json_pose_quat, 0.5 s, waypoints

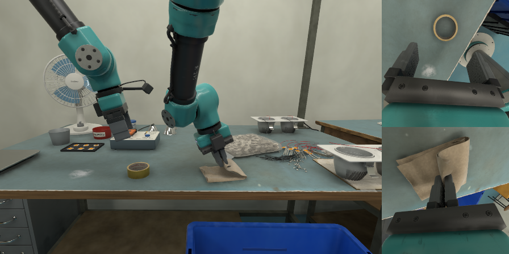R 736 -69 45, 26 -26 -93, 66 -66 36, 4. L 579 161 137, 19 -18 -97, -71 -70 0, 90. Camera 223 -285 277, 82 52 -23, 53 -85 1
{"right": {"position": [0.736, -0.069, 0.045], "rotation": [0.172, 0.908, 0.377, 0.070], "gripper": 0.004}, "left": {"position": [0.579, 0.161, 0.137], "rotation": [0.050, 0.915, -0.381, 0.122], "gripper": 0.090}}

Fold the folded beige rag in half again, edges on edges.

{"right": {"position": [0.734, -0.067, 0.042], "rotation": [0.179, 0.906, 0.377, 0.073], "gripper": 0.007}}
